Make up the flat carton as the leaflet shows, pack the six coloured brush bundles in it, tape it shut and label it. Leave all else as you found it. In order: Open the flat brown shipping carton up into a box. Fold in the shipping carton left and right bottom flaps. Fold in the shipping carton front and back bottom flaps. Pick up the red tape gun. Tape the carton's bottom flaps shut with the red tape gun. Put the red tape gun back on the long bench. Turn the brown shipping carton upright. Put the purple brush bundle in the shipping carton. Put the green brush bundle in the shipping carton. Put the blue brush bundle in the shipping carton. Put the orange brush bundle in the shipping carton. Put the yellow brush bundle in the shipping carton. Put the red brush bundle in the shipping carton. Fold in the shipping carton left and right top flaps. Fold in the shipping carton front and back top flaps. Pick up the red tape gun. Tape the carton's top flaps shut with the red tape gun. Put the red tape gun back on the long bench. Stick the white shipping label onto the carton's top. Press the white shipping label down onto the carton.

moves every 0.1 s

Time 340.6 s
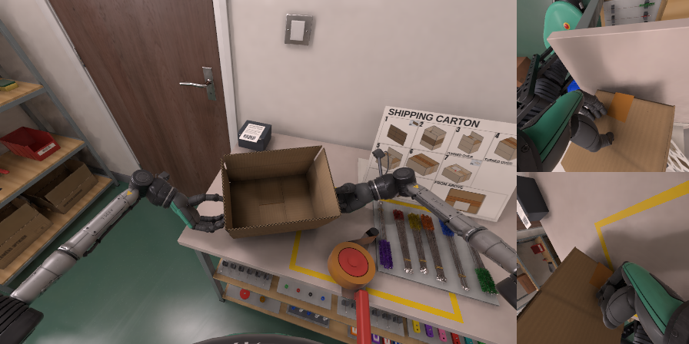C546 R548627348402492481486594532000t522544580i518546624m506544574r490540566l478538560e601578268 L476627337599500516492411545036t515479625i521428625m504428625r488427622l472426609e408588259 E500545

R497511499 L502512499506500501500
R497507499i499506502 L503508499
Lt499500499i500499500m499498501
hold
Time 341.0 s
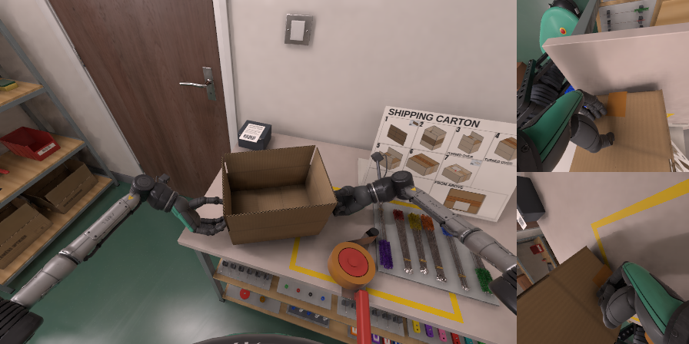C546 R548629348402492481486594532000t522544580i517549625m506544574r490540566l478538560e600578269 L476630337599500516493410542037t515480624i521428625m504427625r488427622l472426609e409589258 E500545

Ri499504501 Lt499499500m500498502
Lt500497500i500502500m500499501
R496501501i499503501 L503499501499500500500t501490499i500506499m501502500
R496502502 L503500502497500500500t501483496i500510498m500505499
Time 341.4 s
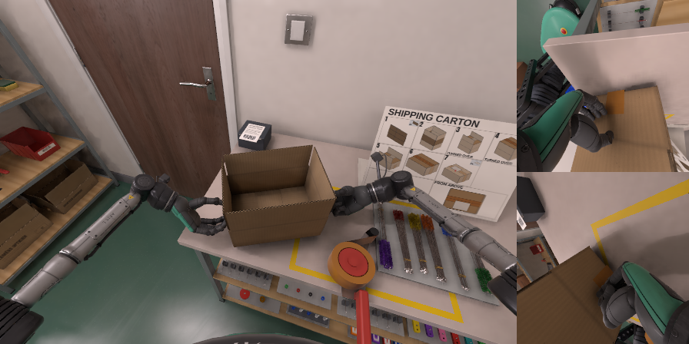C546 R548630348402492481486594532000t522544580i517549625m506544574r490540566l478538560e600578269 L476630337599500516494410543029t516474623i521431625m504427625r488427622l472426609e409589258 E500545

R497502503500500501500i499503501 L504500503496500500500t501486497i500507499
R497502503 L504500503496500500500t499509502i500495501m500499500
R497502503 L503500503496499500500t499515504
R496502503i500501500 L503500503496499500500t499515503i500490501m500496501
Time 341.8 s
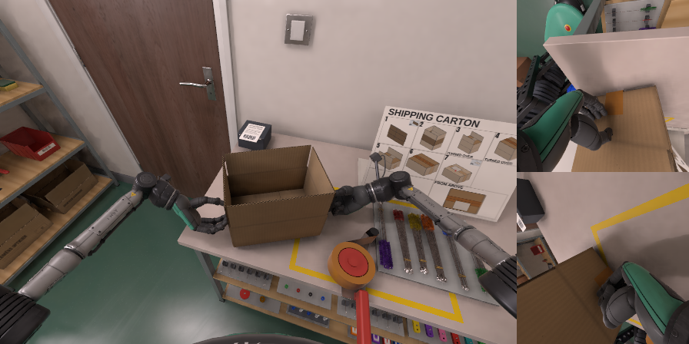C546 R548631350402492482486594532000t522544580i517550625m506544574r490540566l478538560e598579271 L476630338599502517493413548029t516474624i521430625m504429625r488427622l472426609e410588260 E500545

R496502503 L503500503496500500500t499511502i500494501m500497502
R495502502i500501500 L503500503496500500500t499508501i500495501
R496502502i499504501 L504500502496500500500t499507501
R496502502i499505502 L504499503496500500500t499506500i500501500
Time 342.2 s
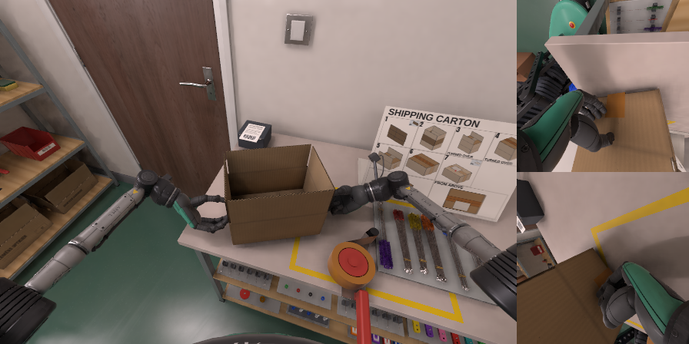C546 R548632351402492482486594532000t522544580i517548624m506544574r490540566l478538560e596579273 L476631339599503517494416553038t515480625i521425626m504429625r488427622l472426609e411588263 E500545

Li500503499m500497501
R495500500 Lt499503500
Ri499500500 Li500503499
Ri500500499 Lt500499500i500501500
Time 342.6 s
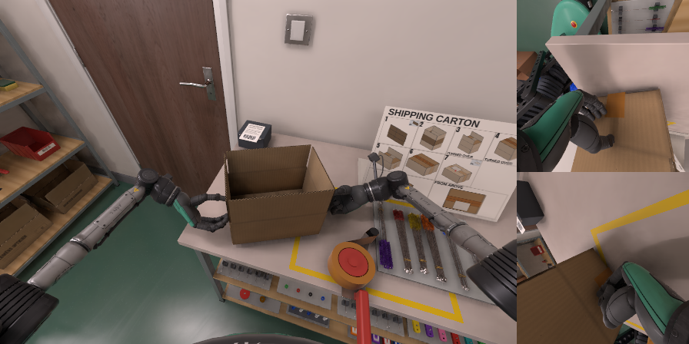C546 R548632351402492482486594532000t522544580i517548625m506544574r490540566l478538560e595579274 L476631340599503516494416554040t514483625i521428625m504427625r488427622l472426609e412588264 E500545

Lt501499500
R496500499i500501500 L503500500t501498500
R497501500i499504502 L503501500t501498500
R497502500 L503501500t500498500
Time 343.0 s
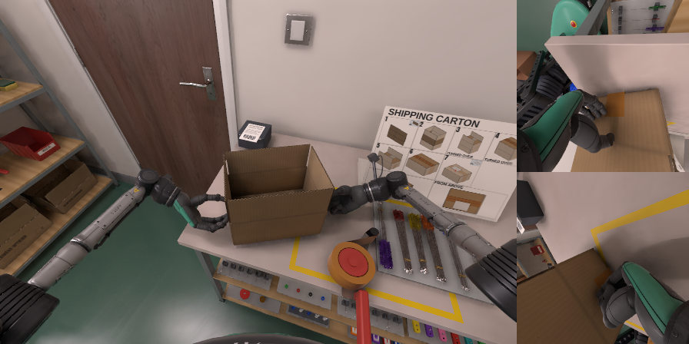C546 R548633351402491482486594532000t522544580i518546624m506544574r490540566l478538560e595579274 L476631340599503517494416554039t515481624i521428625m504426626r488427622l472426609e412588264 E500545

Ri499503501 L503501500t500498500
R498501499i500501500 L502501500t500497500
R500500499 L500500499t501497500m500501500
R501499499 L498500499
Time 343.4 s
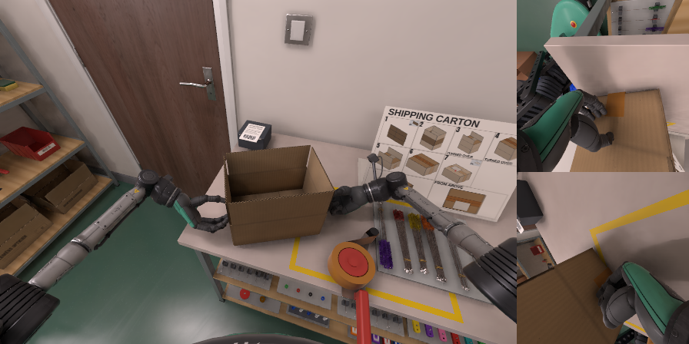C546 R548633351402491482486594532000t522544580i517547624m506544574r490540566l478538560e594579274 L476632340599503516494416554036t515478625i521428625m504426626r488427622l472426609e412588264 E500545

R503499500 L497499499m500502500
R506497500i500498500 L495498499t500501500
R508493500 L493497499t500501500m500501499
R512487500 L490494499
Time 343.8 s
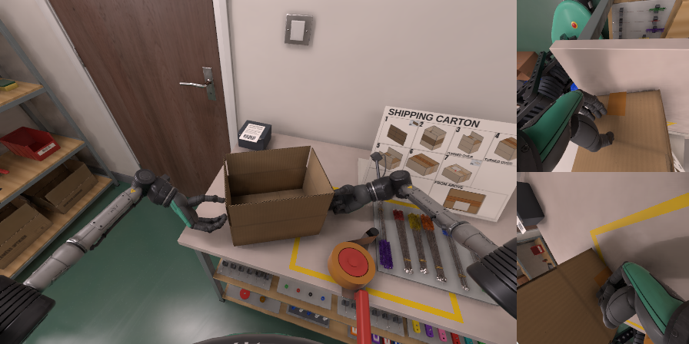C546 R551631351402491481486594532000t522544580i517546624m506544574r490540566l478538560e595578274 L473631339599503516493416554036t515479624i521428625m504428625r488427622l472426609e411587263 E500545

R515483499i500501501 L489492499
R516479499 L488490498
R516479498 L488490498
R516479498 L488489498
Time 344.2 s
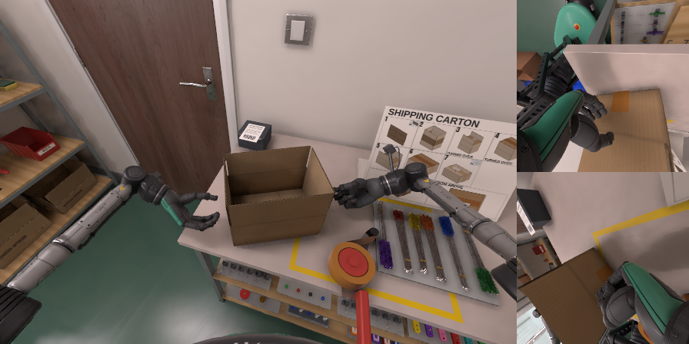C546 R557623351402491482486594532000t522544580i518546624m506544574r490540566l478538560e601575272 L469627339599503517494416554036t515479624i521428625m504428625r488427622l472426609e407586262 E500545

R516480498 L488489498
R511485499 L492493499
L497497500
L499499500
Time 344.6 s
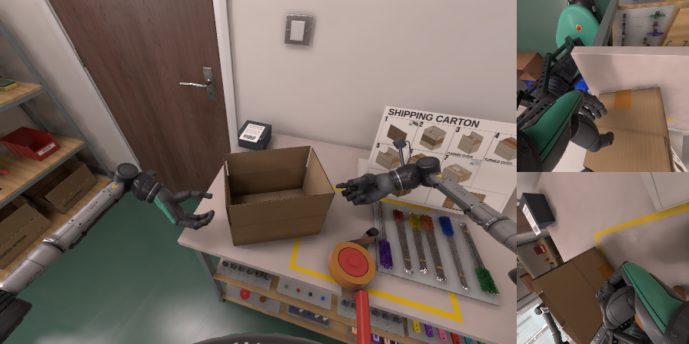C546 R561618351402491482486594532000t522544580i518546624m506544574r490540566l478538560e604573270 L466624338599503517494416554036t515479624i521428625m504428625r488427622l472426609e405585261 E500545

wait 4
L500500499
hold
hold
L499499500
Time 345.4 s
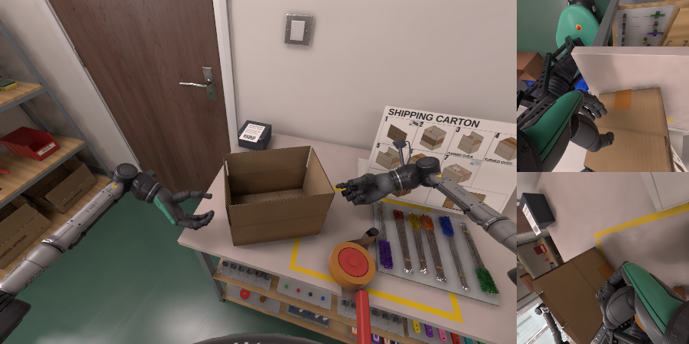C546 R561618351402491481486594532000t522544580i518546624m506544574r490540566l478538560e604573270 L466624338599503516493416554036t515479624i521428625m504428625r488427622l472426609e405585261 E500545

Rt499501505i499508502m500500502
Rt498495524i498524505m499501517r500499509l500499503
Rt496474541i500542504m498520540r498507534l501497520
Rt495450537i502550499m498545547r497533552l498519544
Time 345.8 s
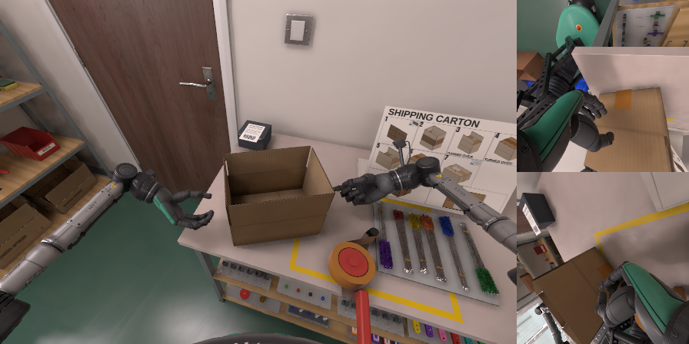C546 R561618351402491481486594532017t519532613i516577629m505551604r490540589l479535572e604573270 L465624338599503516493416554036t515479624i521428625m504428625r488427622l472426609e405585261 E500545

R500499500t496450520i502533497m499555533r496558545l494555542
Rt498469503i504521495m500543512r497554523l492565522
Rt499486497m500524500r501537503l497545501
Rt500495499m500510499r501517498l500520493
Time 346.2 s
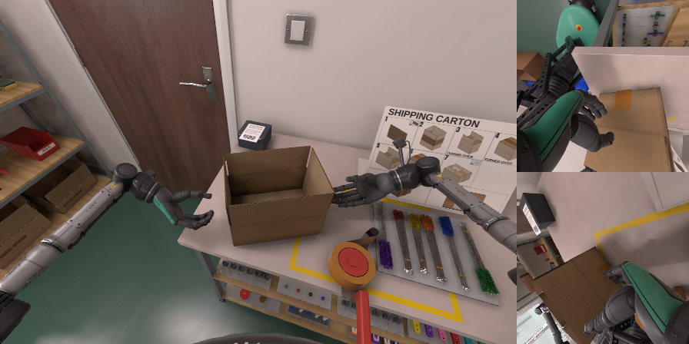C546 R561618351402491481486594532096t515490623i520601626m504604626r487601623l471599605e604573270 L465624338599503516493416554036t515479624i521428625m504428625r488427622l472426609e405585261 E500545

Rl501507496
Rt500503501i500502500m500499500r500502499l500501499
R505499497499502496500t500513502i500496500m500492500r500494499l500495503
R512497493498505490500t500516501i500490500m500488500r500489500l500493504
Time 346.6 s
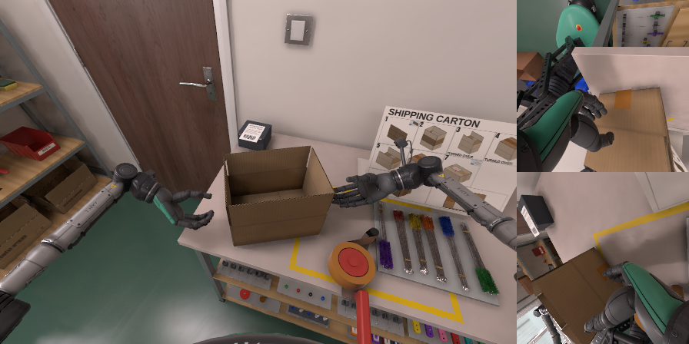C546 R562618350401495484490594531089t516496625i521599626m504601625r487602622l472600604e605573269 L466624338599503516493416554036t515479624i521428625m504428625r488427622l472426609e405585261 E500545

R517496489497507486500t500513500i500488500m500488500r500488500
R517495487497508485500t499510500i500490500m500488500r500488500l500493503
R517496487497508486500t499511500i500489500m500488500r500488500l500490503
R517496488497507486500t500515500i500489500m500488500r500488500l500490502 L500500500
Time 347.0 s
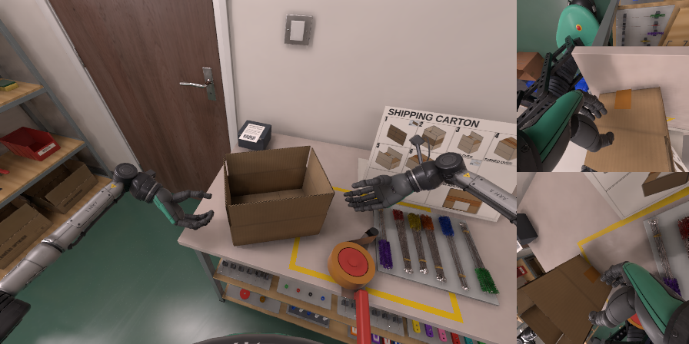C546 R569617346401515495513595527059t515511625i521585626m504585625r487586622l472589609e616566259 L465624338599503516493416554036t515479624i521428625m504428625r488427622l472426609e405585261 E500545

R517497490497507486500t500512500i500489500m500488500r500488500l501489501
R517496490497507485500t501500500i500497500m500496500r500494500l500492500
R517497489497507485500t501511498i500493499m500496499r500494500l500492500
R517498489497507486500t500501500i500496500m500497500r500497500l500498500
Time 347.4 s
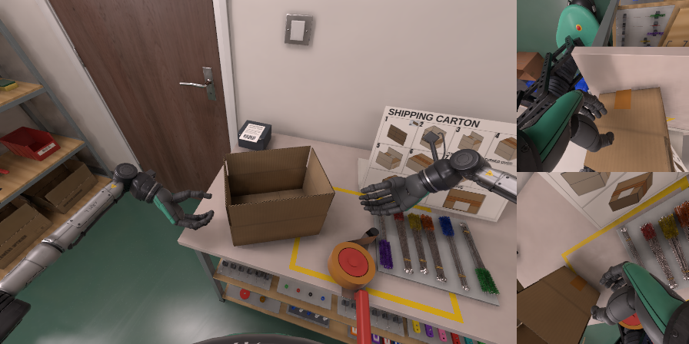C546 R577617341407536504536591521040t516521624i521576625m504577625r487577622l472578609e623557252 L466624338599503516493416554036t515479624i521428625m504428625r488427622l472426609e405585261 E500545

R516498489496508486500t500503500i500495500m500495500r500496500l500496500
R516497490496508486500t500501500m500499500
R516497490497507485500t501518496i500490498m500496499r500498500
R516498490497507485500t500499500i501500500m500499500
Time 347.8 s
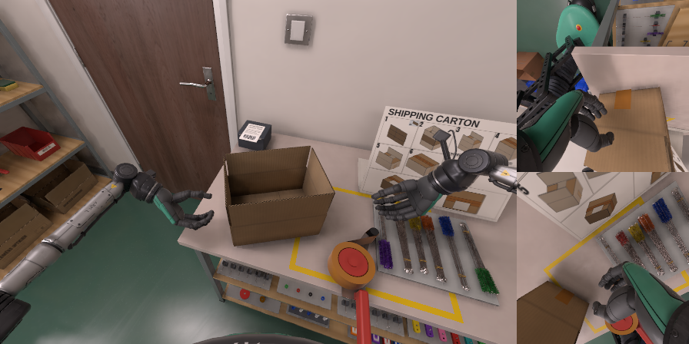C546 R584617337417555511556582511026t516530623i521568625m504573625r487574622l472576609e627549248 L466624338599503516493416554036t515479624i521428625m504428625r488427622l472426609e405585261 E500545

R516498491497507486500i500502500
R517500491496507486500t499490502i500505501
R517503490496508486500
R516506490496508485500
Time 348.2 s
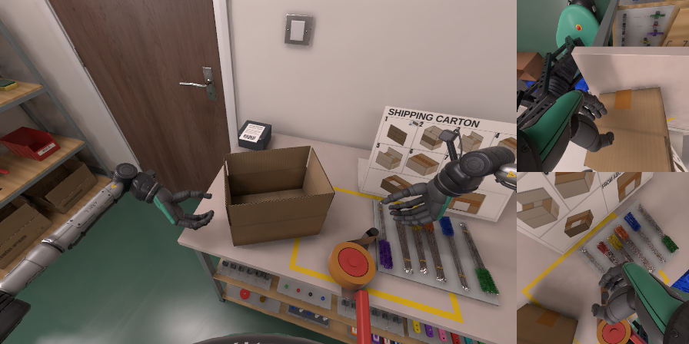C546 R592618334432571517572569500037t515521624i521573625m504573625r487573622l472576609e628545246 L466624338599503516493416554036t515479624i521428625m504428625r488427622l472426609e405585261 E500545

R516508491497507485500
R516510492497507485500
R516513491497507486500
R516516492496508486500
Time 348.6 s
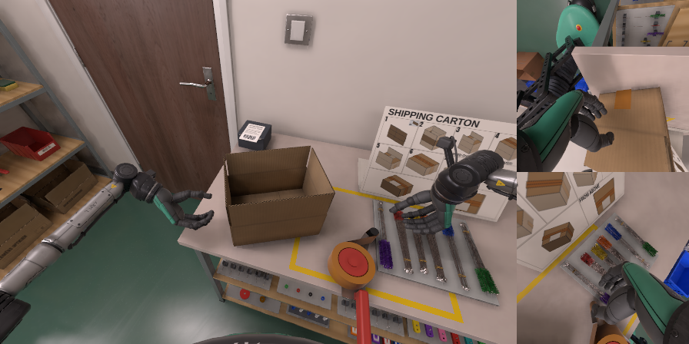C546 R600623330450584520585552489037t515521624i521573625m504573625r487573622l472575609e628545246 L466624338599503516493416554036t515479624i521428625m504428625r488427622l472426609e405585261 E500545

R516517492496508485500
R516518492497508485500
R516519492497507485500
R515519492497507486500
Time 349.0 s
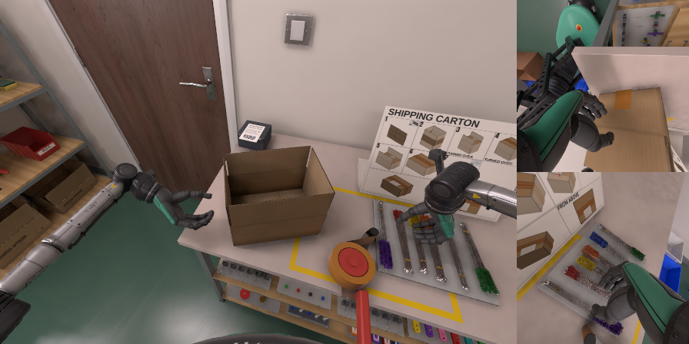C546 R607632327471594519592533478037t515521624i521573625m504573625r487573622l472575609e626550248 L466624338599503516493416554036t515479624i521428625m504428625r488427622l472426609e405585261 E500545

R511513494498506490500
R505506497499503495500
hold
hold
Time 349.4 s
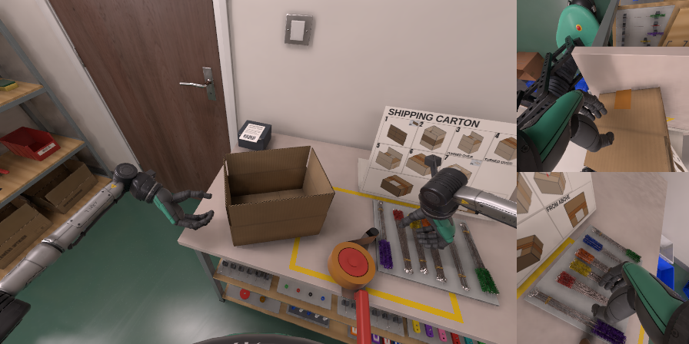C546 R610634326479596519593526473037t515521624i521573625m504573625r487573622l472575609e625552249 L466624338599503516493416554036t515479624i521428625m504428625r488427622l472426609e405585261 E500545

R500505503499500496500t500502500i500499500m500499500r500498500l500499500
R500510505498500492500m499500500r500496500l500496500
R500512505497501490500t501512498i500494499m500497500
R500511504497501489500t500502500i500498500m500498500l500498500
